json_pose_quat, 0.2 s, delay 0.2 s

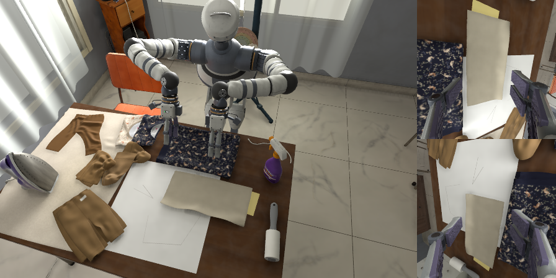R 544 -100 201, 49 5 -87, -86 -10 -50, 80. L 555 100 202, 47 4 -88, 88 7 47, 80. Camera 1167 271 1064, -59 -19 -78, -27 96 -3
{"right": {"position": [0.544, -0.100, 0.201], "rotation": [0.189, -0.720, 0.645, -0.174], "gripper": 0.080}, "left": {"position": [0.555, 0.100, 0.202], "rotation": [0.161, 0.659, 0.712, 0.179], "gripper": 0.080}}

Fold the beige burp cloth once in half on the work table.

{"done": true}
